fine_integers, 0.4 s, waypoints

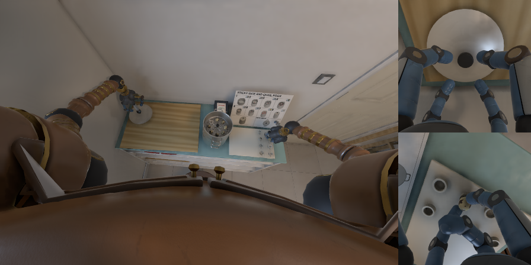R 531 -530 48, 14 -4 -99, -95 27 -14, 96, tips 0 -141 158, 17 0 179, 0 -26 113, -19 -1 179. L 668 585 123, 0 0 -100, -70 -71 0, 64, tips 0 42 179, 41 0 179, 0 -41 179, -41 0 179. Base. Camera 96 6 1050, 39 4 -92, 10 -100 0
53053,-53032,4754,-18381,24369,-1763,9581,0,-14128,15816,1747,-22,17900,2,-2587,11311,-1919,-57,17942,66804,58517,12336,29020,-11963,-9,6371,0,4192,17910,4123,7,17901,-23,-4139,17923,-4146,-1,17881,0,0,0

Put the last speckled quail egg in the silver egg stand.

53052,-53006,8973,-18379,24373,-1766,9528,0,-14148,15794,596,-5,17274,2,-2582,11303,-805,-93,17398,66776,58520,12363,29011,-11959,-1,6378,0,4201,17910,4189,7,17942,-23,-4147,17918,-4175,-1,17937,5,-13,-3
